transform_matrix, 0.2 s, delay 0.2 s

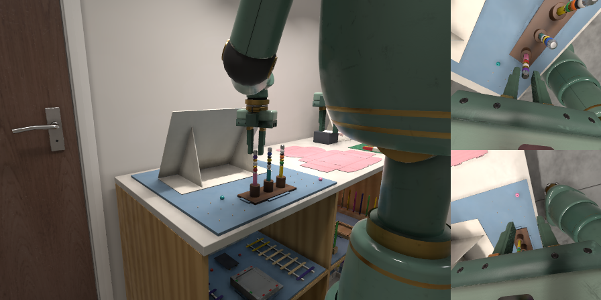R 378 -287 1010, 0 0 -100, -100 -8 0, 40. L 417 2 963, 0 0 -100, -88 -48 0, 22. Base. Camera -174 499 1142, 81 -53 -23, -55 -84 0
right matrix: 0.080 -0.997 0.001 0.378 -0.997 -0.080 0.003 -0.287 -0.003 -0.001 -1.000 1.010; gripper: 0.040
left matrix: 0.482 -0.876 -0.002 0.417 -0.876 -0.482 0.003 0.002 -0.003 0.001 -1.000 0.963; gripper: 0.022
base: 0.000 0.000 0.000

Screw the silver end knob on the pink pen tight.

left matrix: 0.480 -0.877 -0.002 0.417 -0.877 -0.480 0.003 0.002 -0.003 0.000 -1.000 0.963; gripper: 0.020
